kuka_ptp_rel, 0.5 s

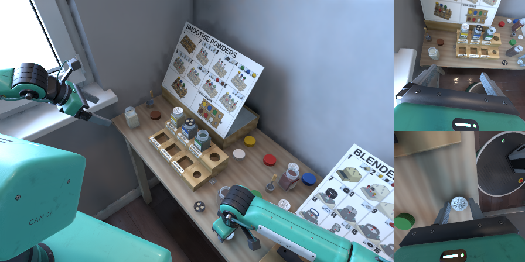R joints 64 58 -91 135 -116 83 18, 371 -223 817, 0 0 -100, -87 49 0, 47. L joints 130 76 -122 135 -95 53 -155, 490 261 1067, 50 -37 -79, -60 -80 0, 110. Torso joints 615. Base. Camera 64 -219 1624, 62 22 -75, 36 -93 2

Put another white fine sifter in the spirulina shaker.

R: PTP_REL {A1 0.01, A2 0.11, A3 0.03, A4 0.18, A5 -0.23, A6 0.01, A7 0.08}
R: GRIP(40.7)
